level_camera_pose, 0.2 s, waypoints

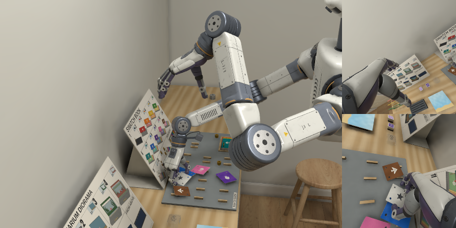R 26 993 1495, 27 96 9, -62 24 -74, 39, tips 15 9 115, 15 83 115, 6 44 74, -10 40 66, -21 39 59. L 28 466 1131, 0 100 0, 98 0 -19, 96, tips 15 12 123, 21 -106 124, 4 -106 125, -13 -107 122, -28 -104 102. Base. Camera 1015, -1 42 91, 100 2 0
R506748624527596509438524426039t500500500i500500500m500500500r500500500l500500500 L507616533500600500598500481096t500500500i500500500m500500500r500500500l500500500 B500500500

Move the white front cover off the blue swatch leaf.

R507750624528595510438526426033t501505493i501496493m500501500l501500499 L507617533500600500598500481096
